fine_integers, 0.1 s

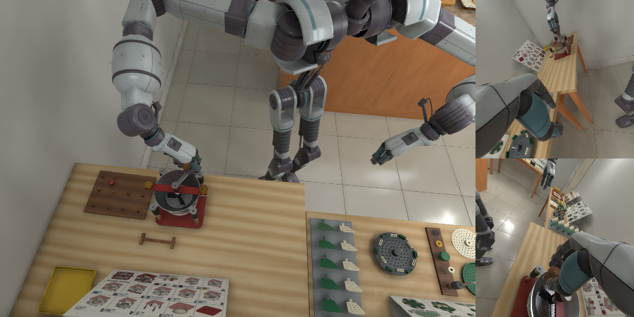R 158 -650 237, 4 0 -100, 72 69 2, 22, tips 21 35 153, 34 79 155, 9 77 155. L 414 23 226, -2 -2 -100, 2 100 -2, 23, tips 21 -28 153, 22 -88 154, 9 -54 93. Base. Camera 646 -708 1113, -44 23 -87, 42 91 3
15808,-64954,23662,12252,28558,164,2223,2146,3536,15317,3384,7942,15492,898,7656,15475,41413,2337,22555,-319,-31178,280,2311,2146,-2786,15302,2214,-8846,15424,860,-5427,9292,0,0,0

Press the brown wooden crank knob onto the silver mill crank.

15831,-64945,23680,12219,28551,160,749,2146,4036,15217,3384,7742,15392,898,7456,15375,41410,2339,22548,-319,-31176,280,2325,2126,-2759,15305,2182,-8853,15418,853,-5422,9262,-3,4,1
